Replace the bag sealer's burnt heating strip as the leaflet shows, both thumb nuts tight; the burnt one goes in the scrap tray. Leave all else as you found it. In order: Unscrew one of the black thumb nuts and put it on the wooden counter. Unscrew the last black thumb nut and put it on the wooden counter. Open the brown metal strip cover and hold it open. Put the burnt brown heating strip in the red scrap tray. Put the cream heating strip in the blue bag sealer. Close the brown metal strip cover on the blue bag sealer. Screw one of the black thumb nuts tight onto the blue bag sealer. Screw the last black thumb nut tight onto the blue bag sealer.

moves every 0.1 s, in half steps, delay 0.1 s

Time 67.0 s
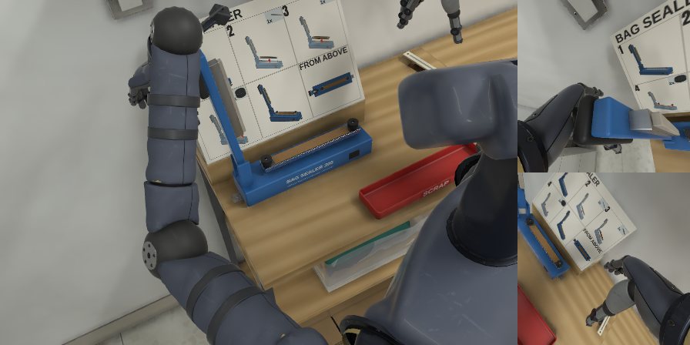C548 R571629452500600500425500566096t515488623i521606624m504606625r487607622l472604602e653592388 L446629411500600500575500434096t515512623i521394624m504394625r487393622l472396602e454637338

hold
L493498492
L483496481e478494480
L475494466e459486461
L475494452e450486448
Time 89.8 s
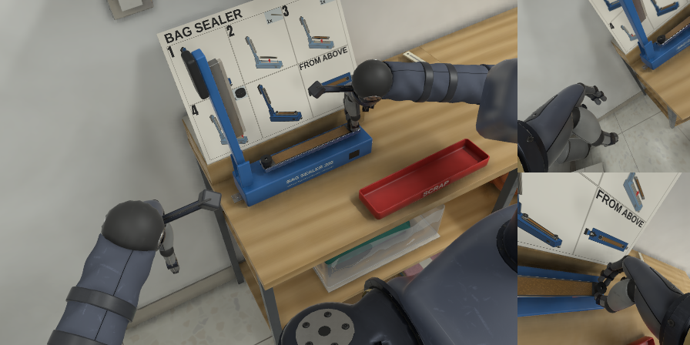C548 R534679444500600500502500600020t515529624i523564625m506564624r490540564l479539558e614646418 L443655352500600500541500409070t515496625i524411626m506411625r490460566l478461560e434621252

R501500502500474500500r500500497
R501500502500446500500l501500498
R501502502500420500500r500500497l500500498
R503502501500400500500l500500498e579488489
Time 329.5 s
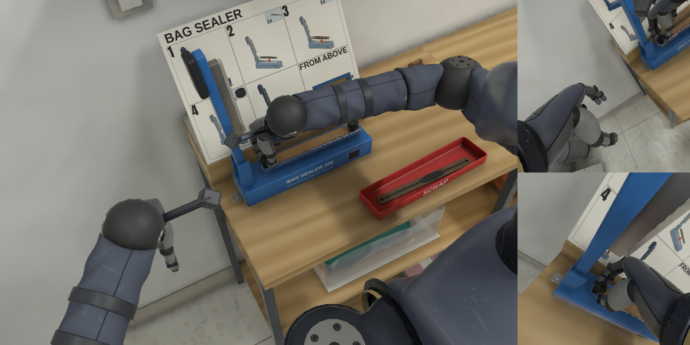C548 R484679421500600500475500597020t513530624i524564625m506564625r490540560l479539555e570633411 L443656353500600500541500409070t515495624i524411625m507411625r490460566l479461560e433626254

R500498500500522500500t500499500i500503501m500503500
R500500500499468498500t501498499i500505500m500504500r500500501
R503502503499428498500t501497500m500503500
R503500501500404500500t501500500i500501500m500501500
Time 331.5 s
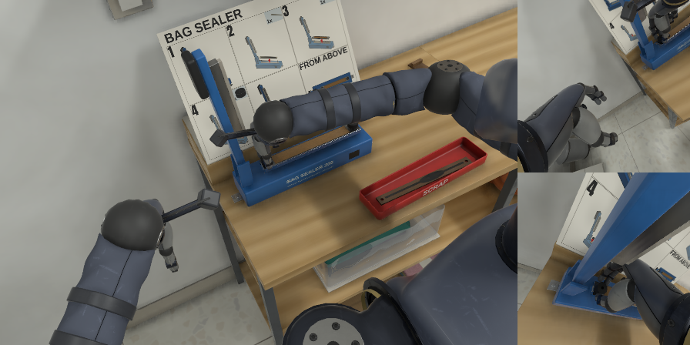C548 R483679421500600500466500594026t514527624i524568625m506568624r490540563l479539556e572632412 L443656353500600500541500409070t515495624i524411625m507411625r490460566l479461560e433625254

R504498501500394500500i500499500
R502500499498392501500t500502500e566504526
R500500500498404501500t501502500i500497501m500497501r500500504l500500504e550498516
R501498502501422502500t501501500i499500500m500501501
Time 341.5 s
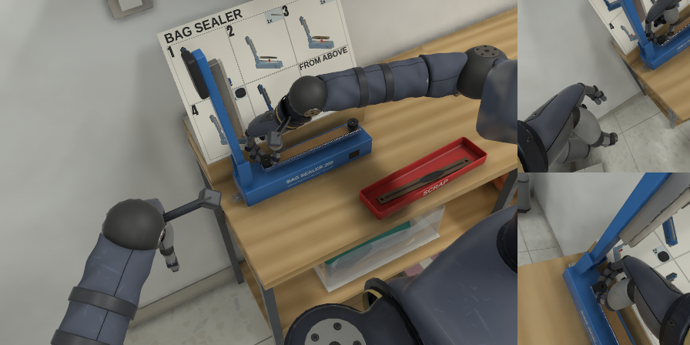C548 R484679421500600500419501558020t514531624i523566625m506565624r491540563l479539557e585632417 L443656353500600500541500409070t515495624i524411625m507411625r490460566l479461560e433625254

R498498501500608500500l500500498
R498498501502598499500t501505499i500498500m500499500r499500500l500499500
R498500501502578499500t500501500i500501500m499501500r500500502l500500501
R498500501501534497500t500499500i500503500m499503500
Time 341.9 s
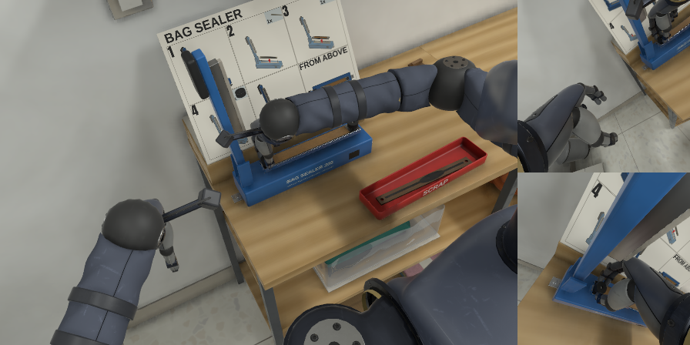C548 R483679421499600500485500599021t513530624i524565625m506565625r490540561l479539556e568632409 L443656353500600500541500409070t515495624i524411625m507411625r490460566l479461560e433625254

R501500502499480498500t501498500i500504500m500504500l500500501
R503500501500434500500t501498500
R503502501500406500500t501501500i500498500m500498500e572498536
R503500501500394500500i500498500m500498500
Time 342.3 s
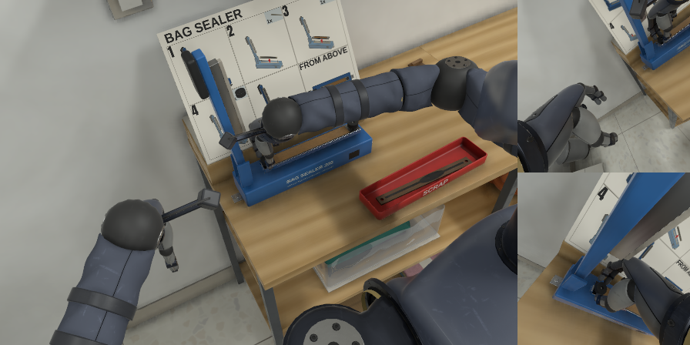C548 R483680421500600500448500586026t514527625i524569625m506568625r491540562l479539557e576632414 L443656353500600500541500409070t515495624i524411625m507411625r490460566l479461560e433625254

R502500499500394500500
R502500499498404501500t501502499m500501500r499500504l500500503e548498517
R501498502499422503500t501506499i500498500m500498500r499500503l500500502
R501498502499448503500t501510498i499496499m500496499r500501500l500501500
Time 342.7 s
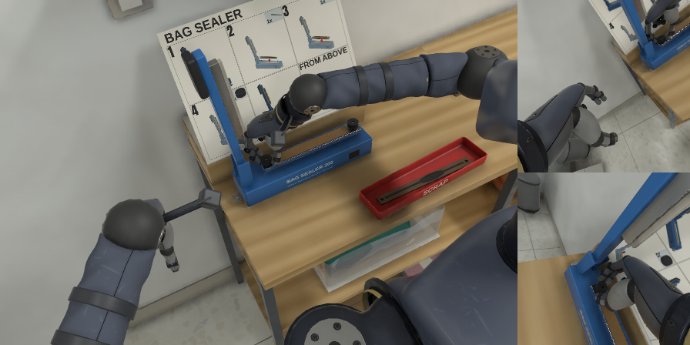C548 R484679421501600500407501538023t515529624i524567625m506567625r490540564l479539558e586632417 L443656353500600500541500409070t515495624i524411625m507411625r490460566l479461560e433625254

R500500500499476503500t501512497i499494499m500495499r500500497l501500497
Rr500500497l501501497
R498498501500500500500t500511497m500496499r500500497
Rr500500497l500500498
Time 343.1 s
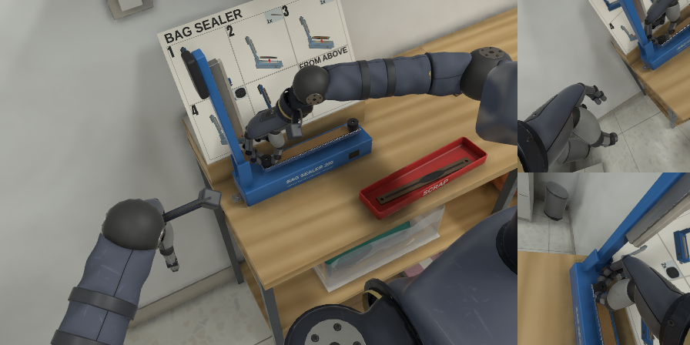C548 R484679421500600500402500522019t516531624i523565625m506565625r490540562l479540556e588633418 L443656353500600500541500409070t515495624i524411625m507411625r490460566l479461560e433626254

Rl500500498
R500500500500508500500r500500497l500500498
R502500499500524500500
R502500499500550500500t500509498i500496499m500497499r500501497l500501498e490502497
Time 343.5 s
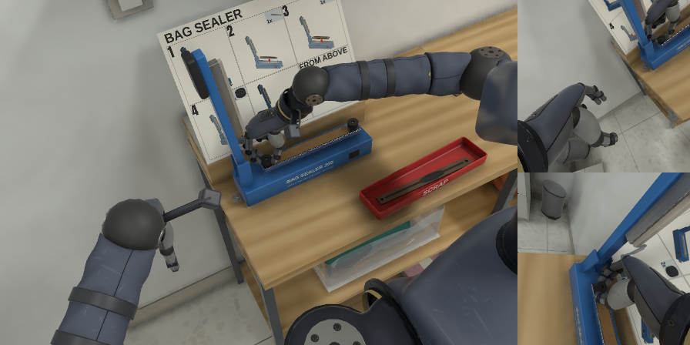C548 R484679421500600500405500530019t515531624i523565625m506565625r490540559l479540553e588633418 L443656353500600500541500409070t515495624i524411625m507411625r490460566l479461560e433626254

R502500499499580498500l500501498
R502500499499600498500t500507498
R500500500502608499500t500506498i499497499r499501499l500501499
R498500501502606499500t500503499i499498499m500498499r500501500
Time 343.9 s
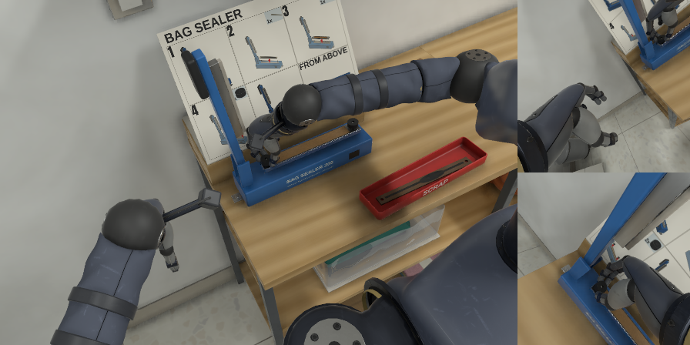C548 R484679421500600500445500584019t515531624i524566625m506565625r490541557l478541551e578632414 L443656353500600500541500409070t515495624i524411625m507411625r490460566l479461560e433625254

R500498500500596500500t500501500i499500500m500499500r500500501l500500501
R502498499500560500500t500499500i500502500m500502500r500499501l500499501
R503500501502498499500t500498500i500503500m500503500
R503500501500444500500t500497500i500504500m500504500
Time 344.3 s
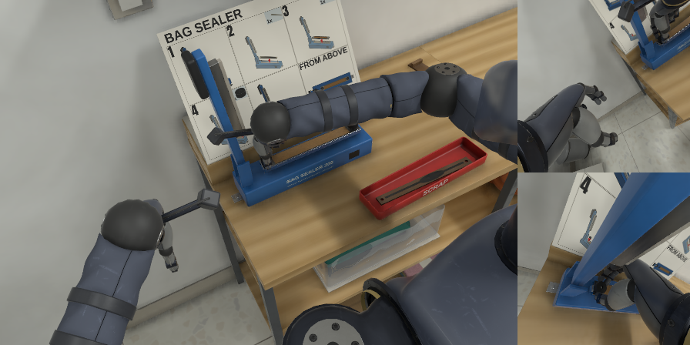C548 R484679421500600500482500598023t515529625i524567625m506567625r490541558l478541552e569633410 L443656353500600500541500409070t515495624i524411625m507411625r490460566l479461560e433625254

R503500501500410500500t500495500m500504500r500500501l501500501e569500535
R502500499500396500500t500498500i501500500m500499500r500500502
R502500499500392500500i500498500m500498500l500500502
R500500500498400501500t500505500i500495500m500495500r500500508l501498507e555496519
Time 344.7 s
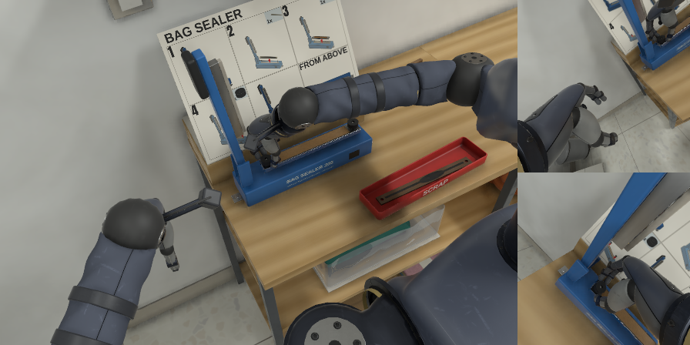C548 R484679421501600500421501562028t515526625i524569625m506568625r490540559l478541553e583634416 L443656353500600500541500409070t515495624i524411625m507411625r490460566l479461560e433625254

R500498500499418503500i499495500m500495500
R500496500499452503500t501503500i500499500m500499500r500500505
R500500500499504503500t501505498i499498499m500499499r500501500l500501500
R501500497500552500500t501509497i499496498m500497498r500500497l500500497
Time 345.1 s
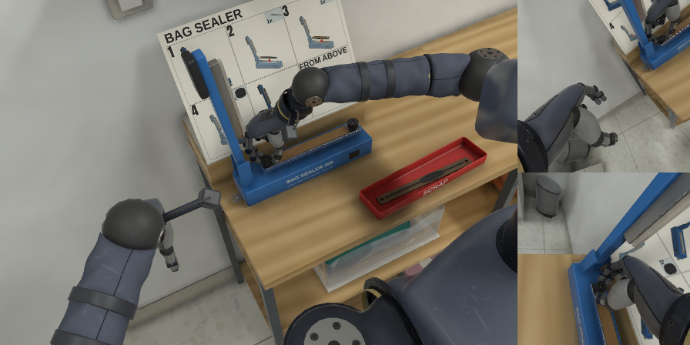C548 R484679421500600500406500533022t515530624i524567626m506566625r490540566l479539559e587634417 L443656353500600500541500409070t515495624i524411625m507411625r490460566l479461560e433625254

R501500496500584500500i499495498l501500497
R499498498500600500500t501508498i499493498m500494498r500500497l501500497
R497498499500606500500r500500497l501501497
R497498499502604499500t501505499i500496499m500497499r500500499l500500499
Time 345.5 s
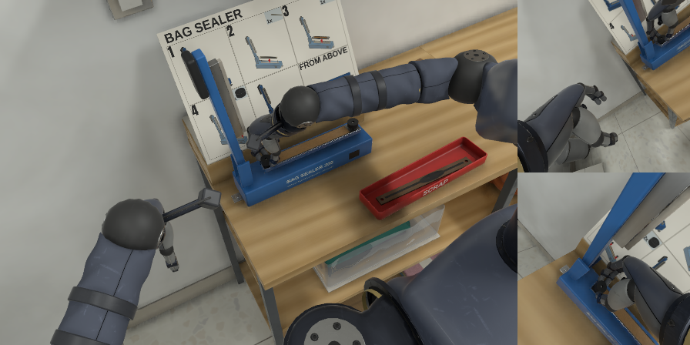C548 R484680421500600499449501586019t514531624i524566625m506565625r490540562l479539556e577632414 L443656353500600500541500409070t515495624i524411625m507411625r490460566l479461560e433625254

R499498498502588499500t500502500i500499500m500501500r500500501l500500501
R500498500502554499500t500500499i500502500m500502500
R501498502500500500500t501498500i500504500m500503500
R501498502500450500500m500503500e538490523
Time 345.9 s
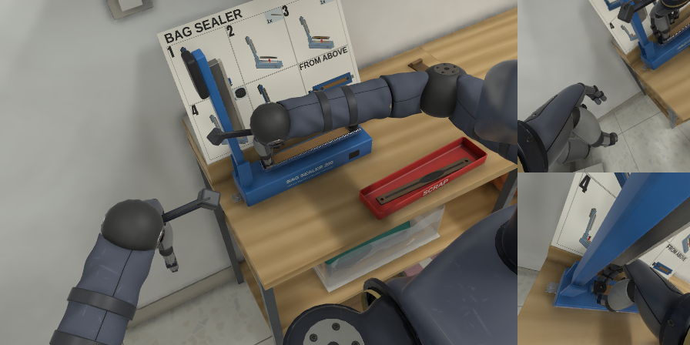C548 R484679421500600500484500599023t513530624i524568625m506567625r490540563l479539557e568633409 L443656353500600500541500409070t515495624i524411625m507411625r490460566l479461560e433625254

R503498503500416500500t501499500i500502500
R503498501500398500500t500502500i500497500m500499500
R502500499500392500500
R502500499500398500500t501502501m500496501r500500503l500500503e558494520
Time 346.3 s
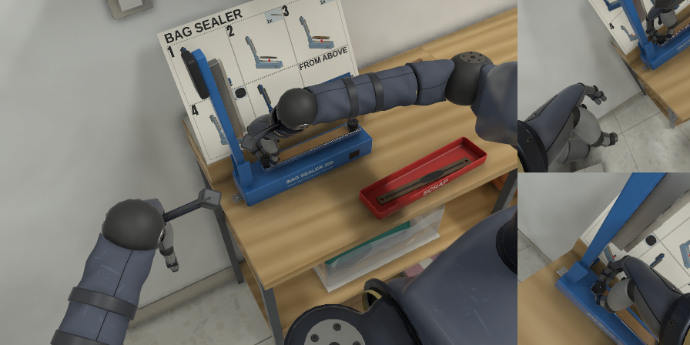C548 R484679421501600500424501565023t514530624i524568625m506567625r490540563l479539557e583634416 L443656353500600500541500409070t515495624i524411625m507411625r490460566l479461560e433626254

R501500502499414503500i500496501m500496501
R501498502499442503500t501501500i499500500m500500499
R500500500499494503500t501505498i499498499m500499498r500500499l500500499
R501500496500544500500t501509497i499496498m500498498r500500497l500500497
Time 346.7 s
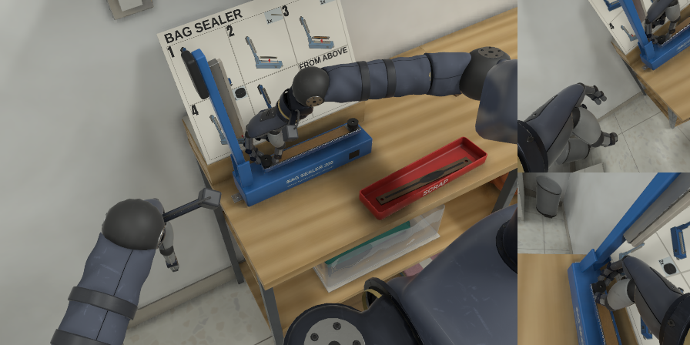C548 R484679422500600500405500531022t515530624i523567625m506566624r490540565l479539559e588633417 L443656353500600500541500409070t515495624i524411625m507411625r490460566l479461560e433625254

R501500496500580500500t500507498i500497499
R499498498500598500500i500496499r500500497l501500497
R497498499500608500500t502507498i499495499m500496499r500500497
R497498499500608500500t502506498i499496499m500497499r500500498
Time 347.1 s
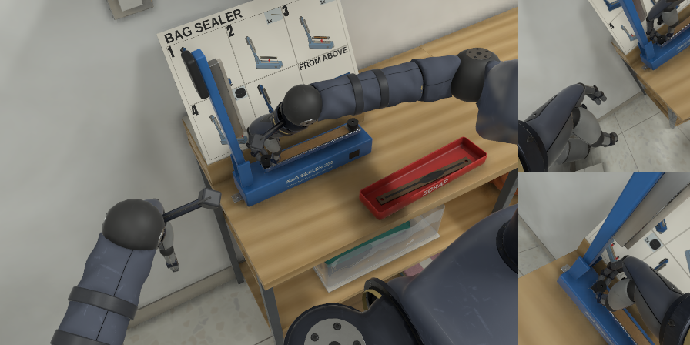C548 R484679421500600499437501578020t514532624i524567625m506566624r490540562l479539556e582632416 L443656353500600500541500409070t515495624i524411625m507411625r490460566l479461560e433625254

R498498501502590499500t501502500i500499500m500499500r500500501l500500501
R500498500502564499500t501500500i500502500m500502500
R500498500502512499500t500499500i500503500m500503500
R500500500500460500500t501498500i500504500m500504500e532492518
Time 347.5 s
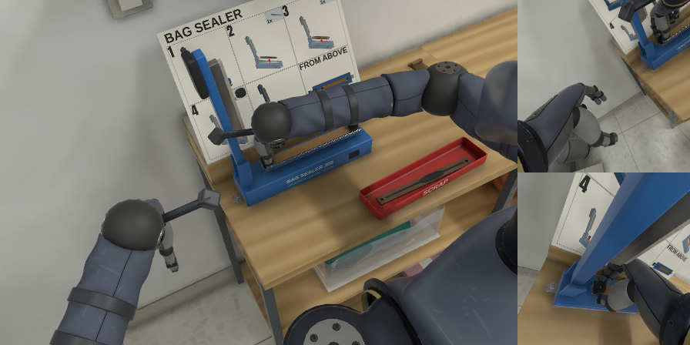C548 R484679421500600500488500599022t513530624i524568625m506566624r490540562l479539556e568633409 L443656353500600500541500409070t515495624i524411625m507411625r490460566l479461560e433625254

R503500503500422500500i500502500
R503500503500400500500t500501500i500497500m500499500
R503500501500394500500t500499500i500497500r500500501l500500501
R502500499500396500500t501502500i500499500m500499501r500500504l500500503e560498521
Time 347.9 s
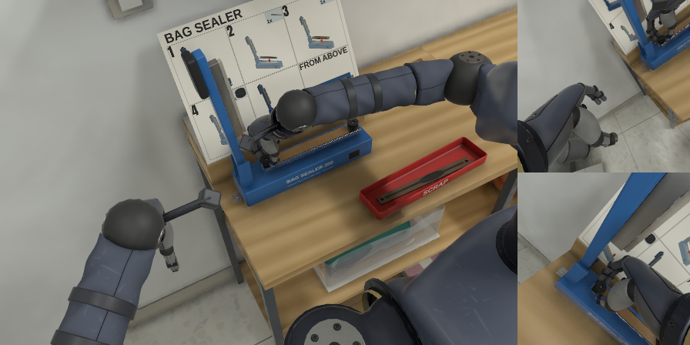C548 R484680421501600500426501568024t514529624i524568625m506567624r490540563l479539557e582633416 L443656353500600500541500409070t515495624i524411625m507411625r490460566l479461560e433626254

R500498500500412500500m500497501
R501496502499432503500t501500500m500501500e524502507
R500498500499460503500t501504499i500497500m500499499r500500499l500500499
Rt501508498i499495499m500497498r500500497l500500497
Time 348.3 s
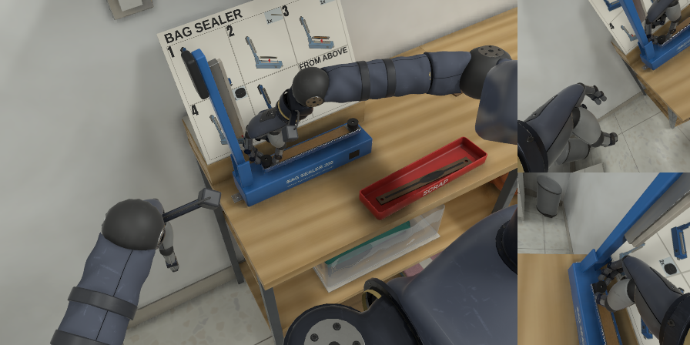C548 R484679421500600500403500523023t515530624i524568625m506567625r490540566l479539559e588633418 L443656353500600500541500409070t515495624i524411625m507411625r490460566l479461560e433625254

hold
Rt501505499i499497500m500497500r500500497l501501497
R500500500500502500500t501505499r500500497
R500500500500522500500t501506499l501501498
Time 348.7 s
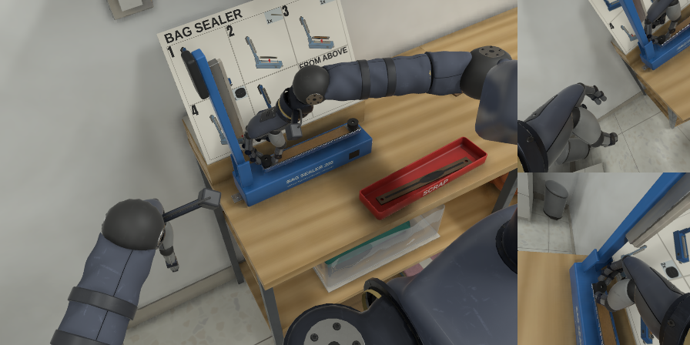C548 R484679421500600500403500523021t515531624i523567625m506566625r491540562l479540555e588633418 L443656353500600500541500409070t515495624i524411625m507411625r490460566l479461560e433625254

R499500498500550500500t501507498i500496499m500497499r499500497l500500498
R499502498500578500500t501508498m500496499l500500498e471508491
R499502498500600500500t502508498i500495499r500500497l500500498
R500500500500610500500t502509498m500495499r500501497l500501498
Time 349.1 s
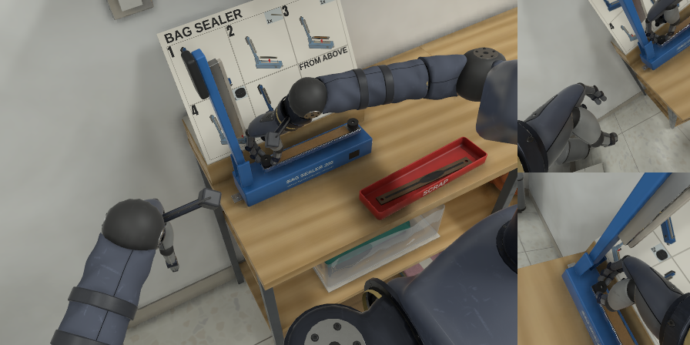C548 R484679421500600500428500570020t513532624i524566625m506566625r490540559l479540553e582633416 L443656353500600500541500409070t515495624i524411625m507411625r490460566l479461560e433625254

R498500501499608498500t502508498i499496499r500501498
R498502501501592497500t501503499i499499499m500499499r500500501l500500501
R501502502501568497500t501500500i500502500m500501500
R503500501502518499500t502498500i500503500m500503500e487496492
